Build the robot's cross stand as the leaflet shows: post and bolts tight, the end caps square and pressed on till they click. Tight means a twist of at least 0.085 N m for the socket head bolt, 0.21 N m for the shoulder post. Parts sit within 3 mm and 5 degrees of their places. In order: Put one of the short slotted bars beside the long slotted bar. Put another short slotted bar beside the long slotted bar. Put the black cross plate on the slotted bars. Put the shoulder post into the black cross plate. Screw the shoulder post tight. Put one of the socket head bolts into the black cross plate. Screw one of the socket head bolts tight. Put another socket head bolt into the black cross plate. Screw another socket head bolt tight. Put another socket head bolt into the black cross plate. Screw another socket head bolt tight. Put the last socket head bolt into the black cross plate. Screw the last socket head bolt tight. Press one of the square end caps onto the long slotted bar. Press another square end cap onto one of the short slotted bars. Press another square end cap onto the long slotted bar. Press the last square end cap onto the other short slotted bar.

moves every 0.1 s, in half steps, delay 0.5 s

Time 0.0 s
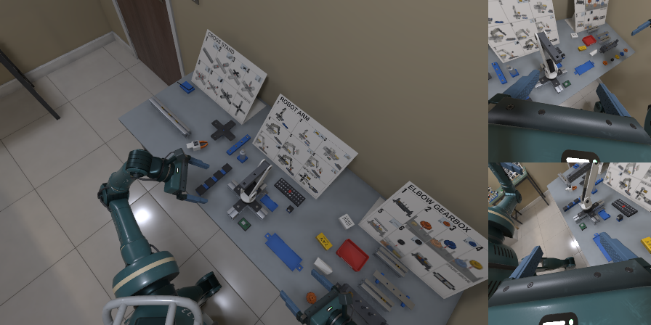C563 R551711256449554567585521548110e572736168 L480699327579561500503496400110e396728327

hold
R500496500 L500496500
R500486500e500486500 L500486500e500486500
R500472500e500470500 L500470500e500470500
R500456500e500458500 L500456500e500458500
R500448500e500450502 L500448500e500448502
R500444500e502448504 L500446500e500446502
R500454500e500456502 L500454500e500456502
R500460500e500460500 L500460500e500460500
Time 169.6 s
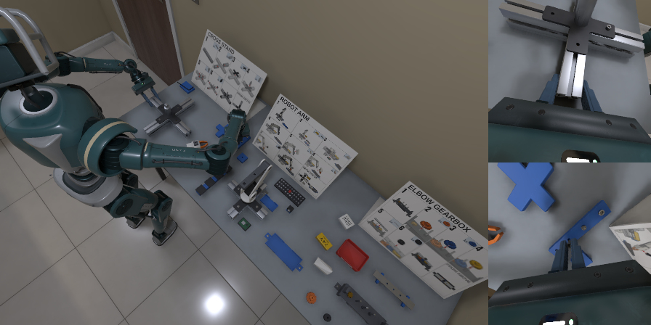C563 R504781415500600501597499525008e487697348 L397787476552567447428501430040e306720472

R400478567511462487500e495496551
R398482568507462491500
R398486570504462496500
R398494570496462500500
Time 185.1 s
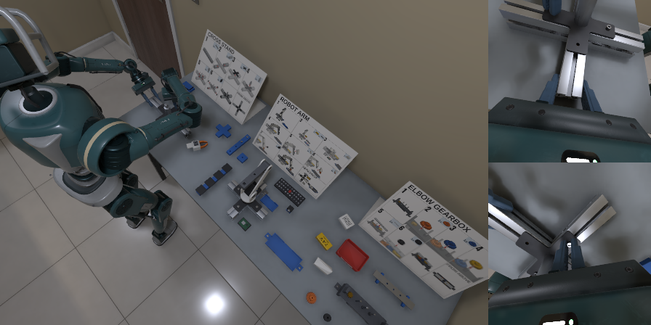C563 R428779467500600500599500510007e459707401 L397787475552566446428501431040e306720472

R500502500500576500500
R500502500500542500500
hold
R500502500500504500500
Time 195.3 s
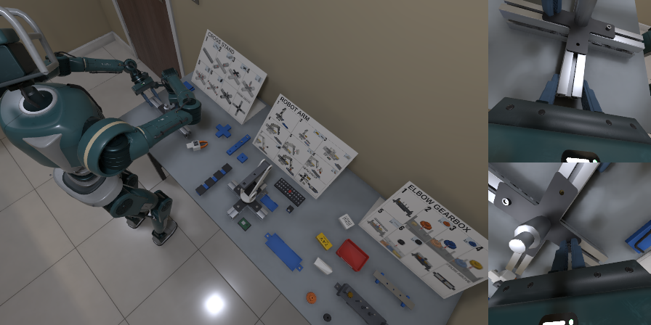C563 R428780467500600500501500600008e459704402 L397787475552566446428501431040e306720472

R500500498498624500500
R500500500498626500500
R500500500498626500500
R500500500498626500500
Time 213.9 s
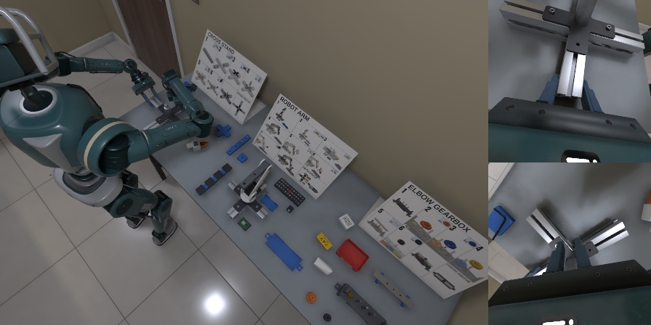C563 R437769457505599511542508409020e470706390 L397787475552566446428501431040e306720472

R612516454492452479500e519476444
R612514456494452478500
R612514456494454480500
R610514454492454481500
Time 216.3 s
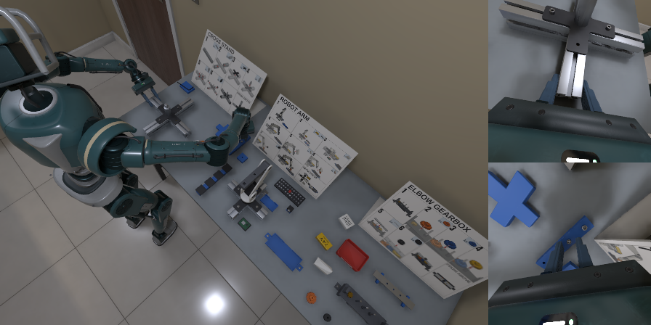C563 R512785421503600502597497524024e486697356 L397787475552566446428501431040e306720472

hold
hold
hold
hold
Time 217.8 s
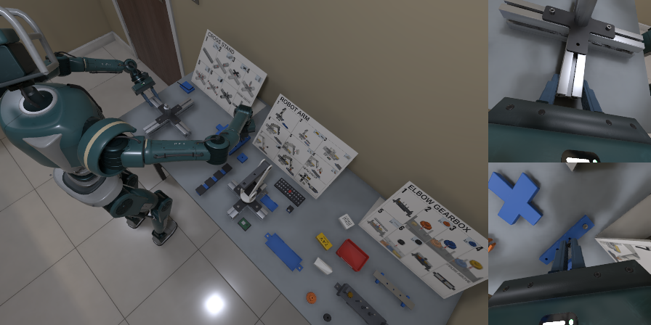C563 R511781422500600501597499525008e486696357 L397787475552566446428501431040e306720472

R388478532511464489500e499490516
R388480532507464491500e497496530
R386488532503462494500e494502543
R387494534496462498500e488502563
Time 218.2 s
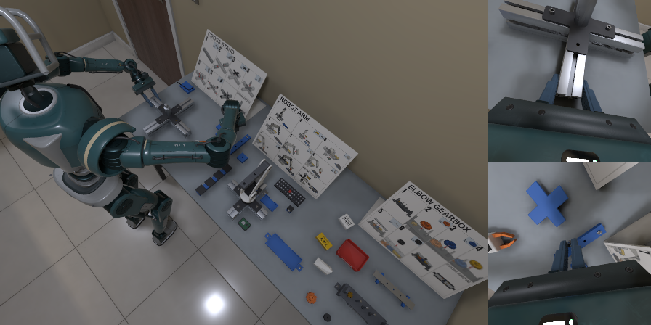C563 R498775425506600506592492539008e487693353 L397787475552566446428501431040e306720472

R387500534488462503500
R386502532484462505500
R386504532483462508500
R390506530485464507500
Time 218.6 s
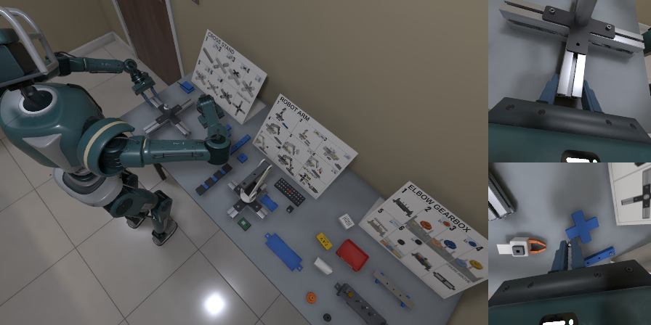C563 R476771432512598516578481560008e487691355 L397787475552566446428501431040e306720472

R398504529485468507500
R422504521488474505500
R445502515492482503500
R472502507496490502500
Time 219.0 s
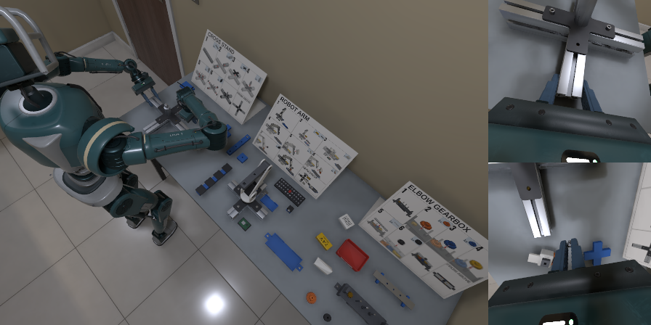C563 R452770439507599512559486580008e483692371 L397787475552566446428501431040e306720472

hold
hold
hold
R500512502
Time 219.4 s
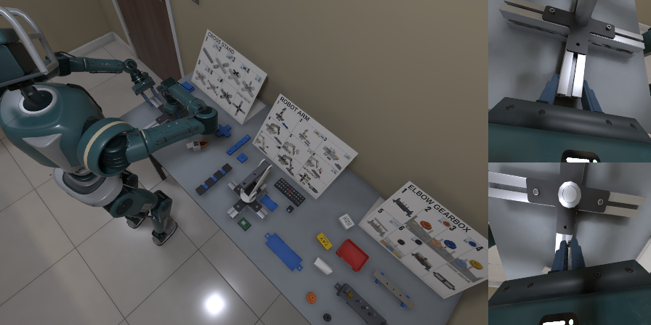C563 R431771445501600502539498592008e475695387 L397787475552566446428501431040e306720472

R498524502500502498500
R498528500
R498524500
R500514500
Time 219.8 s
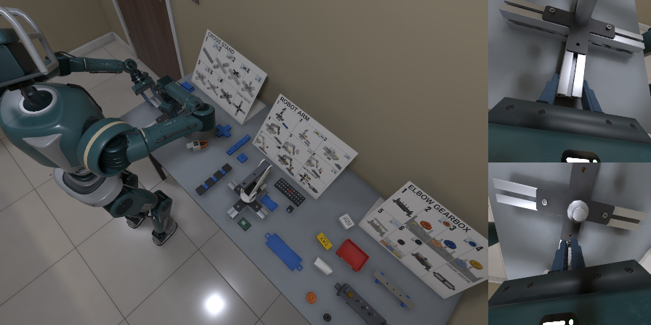C563 R428771446500600500535500594008e473696390 L397787475552566446428501431040e306720472

hold
hold
hold
R502502500
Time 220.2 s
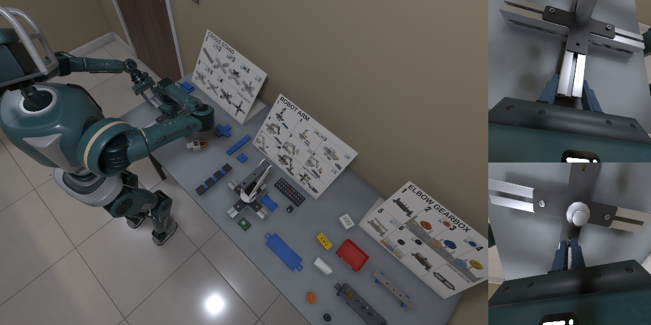C563 R428775447501600500536500593008e472698390 L397787475552566446428501431040e306720472

R502506500500500502500
R500508500
R500508500
R500510500
R500510500
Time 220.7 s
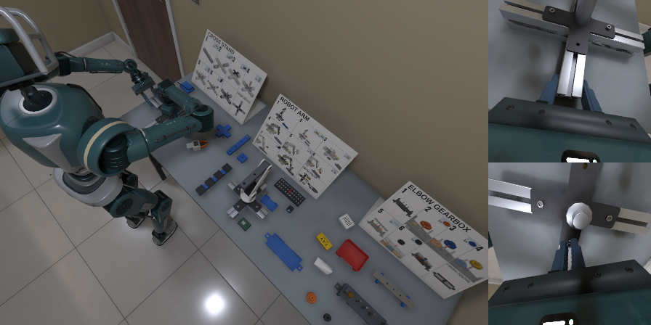C563 R428777447501600500535500593008e471699391 L397787475552566446428501431040e306720472

R500510500
R500500500 L500500500
hold
hold
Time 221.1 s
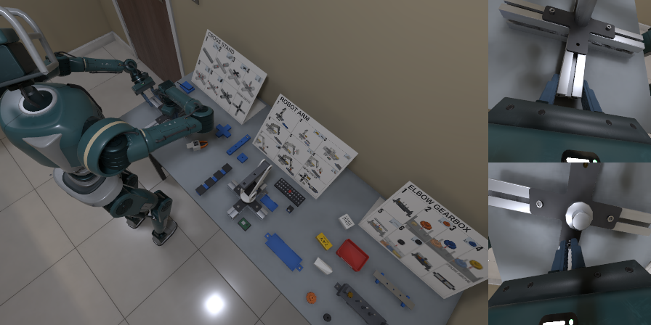C563 R428779446500600500535500593008e471699390 L397787475552566446428501431040e306720472

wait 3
R500500500500508500500
R500500500500548500500
R500500502500594500500
R500500502500620500500
R500500502500624500500
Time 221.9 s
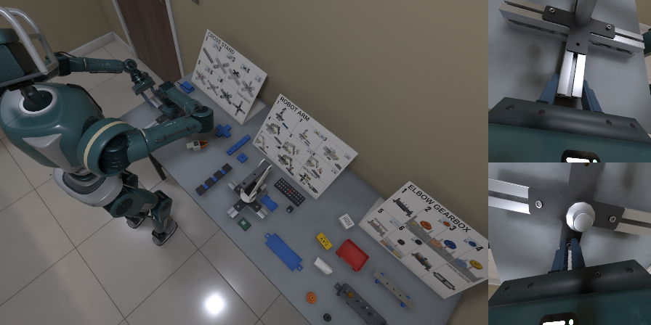C563 R428779446500600500535500593008e471700390 L397787476552567447428501431040e306720472

R500500502500626500500
R500500502500626500500
R500500502500626500500
R500500500500624500500e497516494
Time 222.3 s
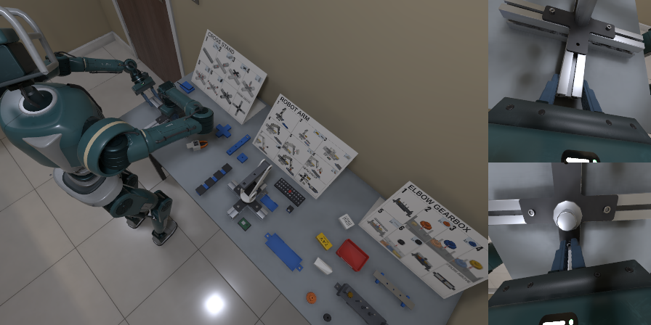C563 R428780446500600500564500577008e471701390 L397787476552567447428501431040e306720472

R502500500500624502500
R502500500500622502500
R500500500498608500500
R500500500498586500500
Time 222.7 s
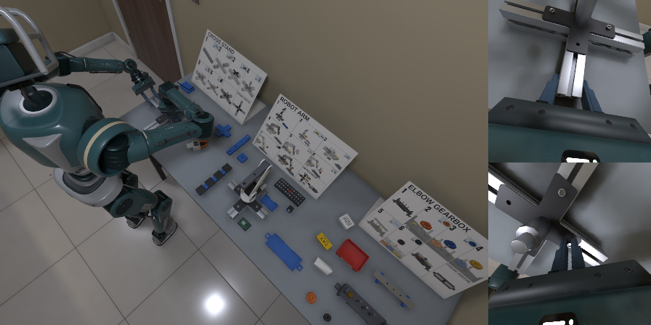C563 R428780447500600500600500498008e471706388 L397787476552567447428501431040e306720472

R500500500500550500500
R500500500500520500500
hold
hold
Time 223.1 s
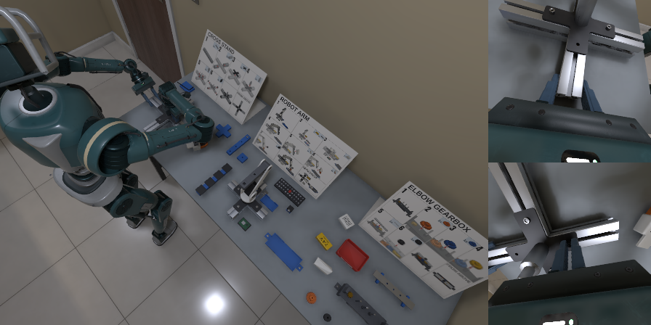C563 R428780447500600501562501421008e471710386 L397787476552567447428501430040e306720472

R500500500500500502510
hold
hold
hold
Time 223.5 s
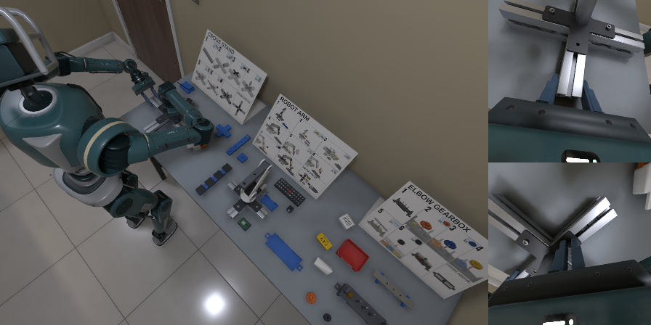C563 R428780446501600501525500403008e470712386 L397787476552567447428501430040e306720472

R500500500500490500500
R500500500500450500500
R500500500500404498500
R500500500502380498500e505472512
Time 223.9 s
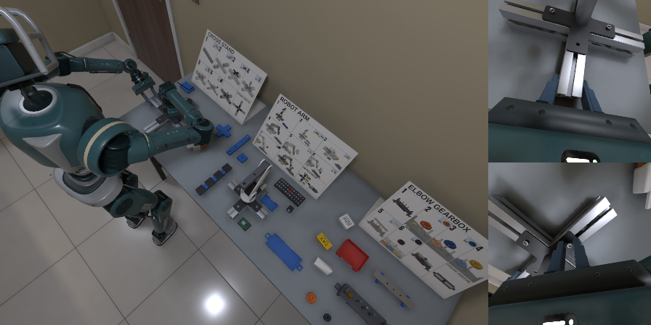C563 R428780447500600500525501403018e470712385 L397787476552567447428501430040e306720472

R500498500502376500500
R500498500500374500500
R500500498500374500500
R500500500502374500500
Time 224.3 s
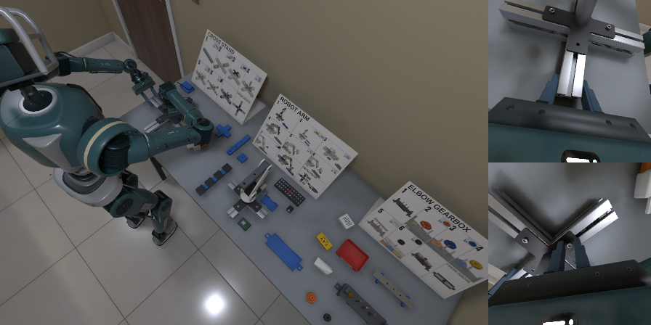C563 R428780447499600500538500407018e470711386 L397787476552567447428501430040e306720472

R500498500502374500500
R500498500500374500500
R498500500500376500500
R500500500502376500500
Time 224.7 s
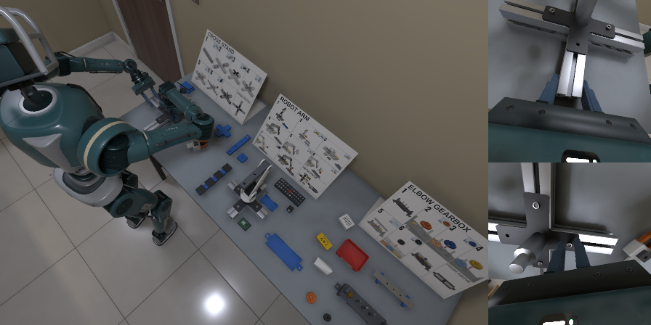C563 R428779447500600500595500470018e471706388 L397787476552567447428501430040e306720472

R500500498502374500500
R500498500502374500500e501478508
R500498500500374500500
R500498500500374500500
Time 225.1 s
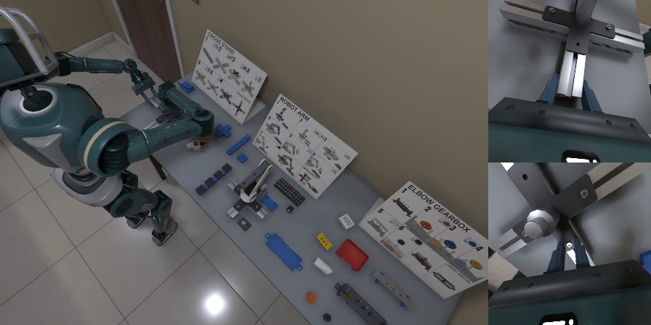C563 R428779446500600500583500556018e471703389 L397787476552567447428501430040e306720472

R500500500500376500500
R500500500502376500500
R500500500502380500500
R500500498500406500500
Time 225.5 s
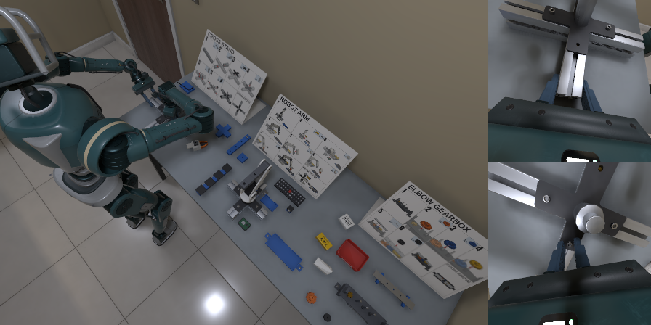C563 R428779446500600501508499600018e471699390 L397787476552567447428501430040e306720472

R500500500500440500482
R500498502500472500500
hold
R500500500
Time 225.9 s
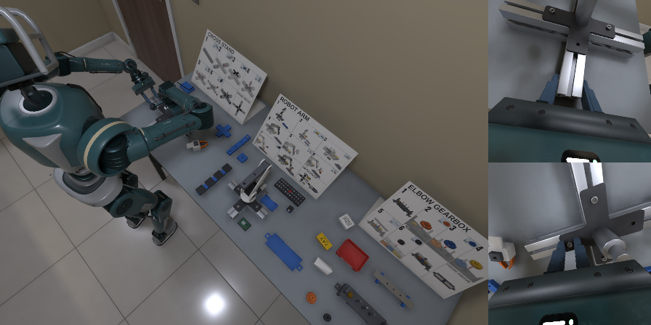C563 R428779447500600500428500569018e471696392 L397787476552567447428501430040e306720472

R500500500500508500500
R500500500500550500500
R500500500500596500500
R500500500500620500500e500508498
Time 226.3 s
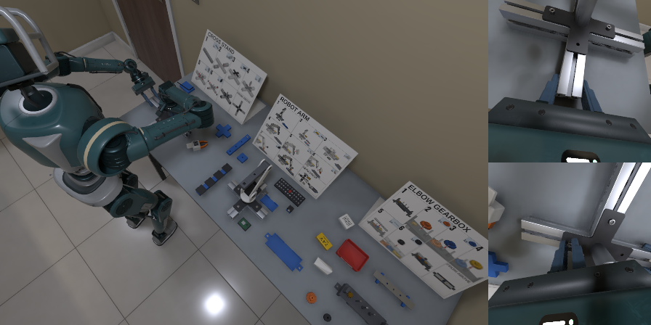C563 R428779446500600500404500527008e471695392 L397787476552567447428501430040e306720472

R500500500498624500500
R500500500498626500500
R500500500498626500500
R500500500500626500500
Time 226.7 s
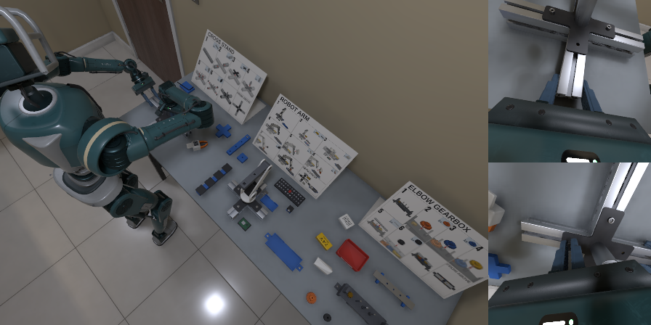C563 R428779446500600500408500539007e471695392 L397787476552567447428501430040e306720472

R500500498500626500500
R500500498498626502500
R500500498498626502500
R500500498498626500500e500510496
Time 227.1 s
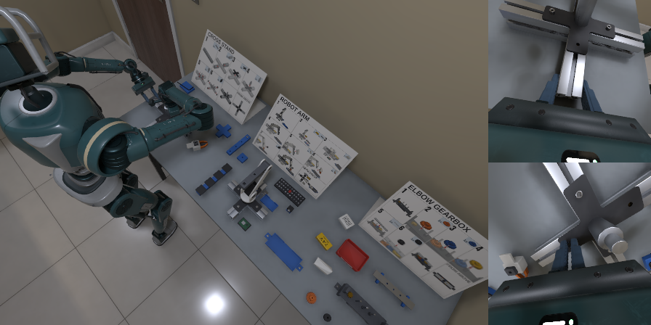C563 R428779447500600500471500596007e471698391 L397787476552567447428501430040e306720472

R500500498498624500500
R500500498498624502500
R500500498498626502500
R500500498498626500500
